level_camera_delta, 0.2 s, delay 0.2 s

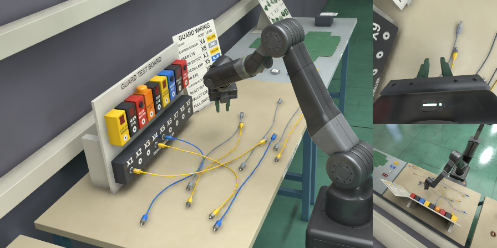R 69 808 1661, -3 93 37, 100 0 9, 28. Base. Camera 914, -5 46 89, 100 10 0

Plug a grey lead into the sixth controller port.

R557516578500524500500 B500500500
